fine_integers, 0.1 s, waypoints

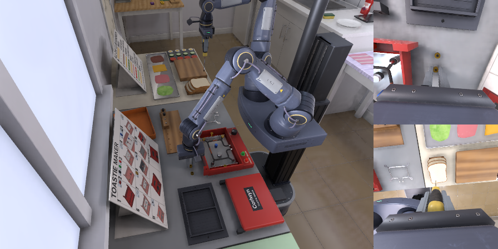R 320 -353 1110, 0 0 -100, 0 -100 0, 29. L 523 217 841, 0 0 -100, 100 0 0, 13. Base. Camera 662 840 1691, -14 -71 -69, -98 20 -1
31956,-35350,111008,31414,-43,22,2929,52341,21735,84061,-22187,-22229,-27,1300,0,0,0

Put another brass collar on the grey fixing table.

31946,-35351,111036,31425,-269,48,34,52335,21785,83802,-22101,-22299,2,0,-7,-11,-4
